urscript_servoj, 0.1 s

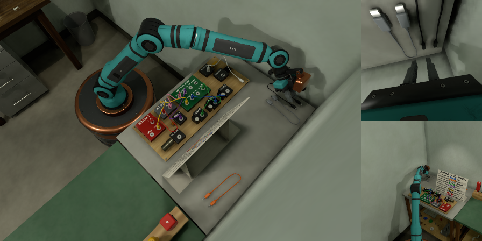R joints -47 36 65 -33 47 52, 846 716 63, 66 13 -74, -19 98 0, 24. Camera 1059 23 1019, -39 18 -90, 55 84 -7
servoj([-0.8229, 0.6324, 1.1396, -0.5726, 0.8201, 0.9137])
rq_move(200)

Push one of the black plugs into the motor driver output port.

servoj([-0.8223, 0.6535, 1.1246, -0.5768, 0.8126, 0.9185])
